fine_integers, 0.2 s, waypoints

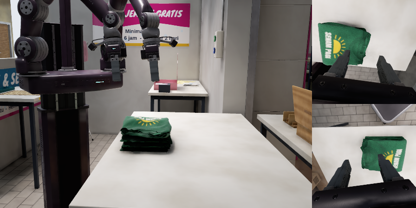R 340 57 291, 17 -1 -99, -85 51 -15, 65. L 426 181 291, 18 0 -98, 78 -61 14, 65. Base. Camera 1364 -491 400, -80 58 -18, 58 81 1
33995,5691,29076,-14787,26069,-1316,6481,42619,18063,29138,27423,13517,2483,6488,0,0,0

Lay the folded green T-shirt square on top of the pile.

done
